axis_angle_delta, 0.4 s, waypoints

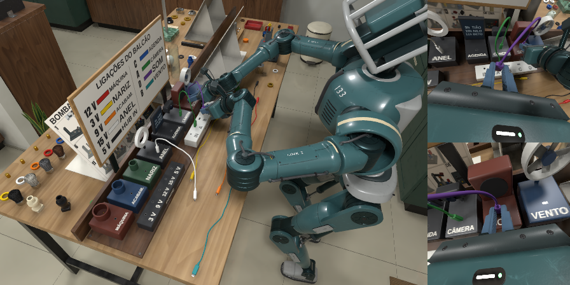R 679 -120 79, 80 1 -60, 0 -100 0, 12. L 550 40 179, 75 -27 -60, -34 -94 0, 16. Base. Camera 247 817 886, 22 -64 -73, -95 -33 0

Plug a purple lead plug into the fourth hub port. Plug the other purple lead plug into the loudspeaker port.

right position: 0.0 0.0 0.1; rotation: -0.06 1.00 0.07 0.3; gripper: 2.7
left position: 0.0 0.0 0.1; gripper: 0.0
base: 0.0 0.0 0.0
